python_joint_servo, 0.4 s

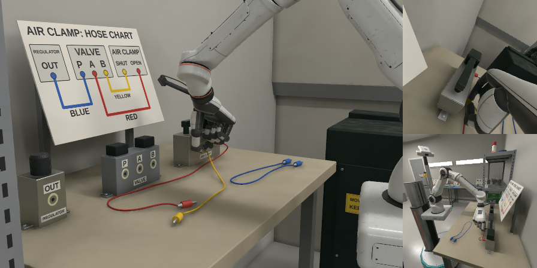R joints 15 31 96 -61 62 102, 640 -280 41, 16 2 -99, -23 -97 -5, 0, tips 21 53 154, 26 82 156, 9 64 89, -14 61 80, -31 60 72. Torso joints 497. Base. Camera 190 891 338, 35 -92 -19, -93 -36 0
arm.servo_j([0.265, 0.547, 1.671, -1.063, 1.074, 1.781])
arm.gripper.move(0.000)
arm.move_thumb(0.021, 0.053, 0.154)
arm.move_index(0.026, 0.082, 0.156)
arm.move_middle(0.009, 0.064, 0.089)
arm.move_ring(-0.014, 0.061, 0.080)
arm.move_little(-0.031, 0.060, 0.072)
torso.move(0.497)
base.move(0.000, 0.000, 0.000)

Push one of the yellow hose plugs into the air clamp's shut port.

arm.servo_j([0.265, 0.546, 1.674, -1.061, 1.076, 1.776])
arm.move_thumb(0.022, 0.052, 0.153)
arm.move_middle(0.009, 0.064, 0.088)
arm.move_ring(-0.015, 0.061, 0.079)
